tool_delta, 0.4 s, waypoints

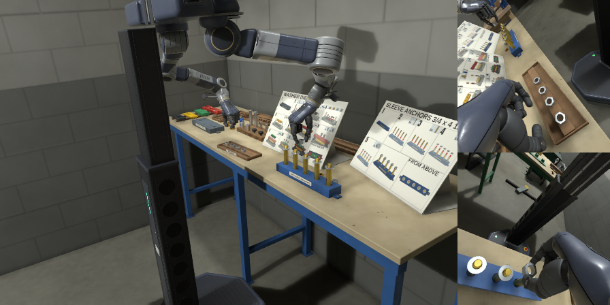R 244 426 1200, 0 100 0, -96 0 -28, 11, tips 16 28 124, 16 63 125, 7 45 65, -10 42 57, -22 41 52. L -36 494 1660, 0 100 0, -49 0 87, 19, tips 17 -23 107, 17 -71 108, 6 -43 74, -10 -40 66, -21 -39 59. Base. Camera 595, -3 35 93, 100 8 0

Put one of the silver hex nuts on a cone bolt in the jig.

R525492507500501495489t500506499i500495498m500500500r501499501l500500500 L500500500500500500499t500498500i499500500m500500498r500500499l500500500 B500500500
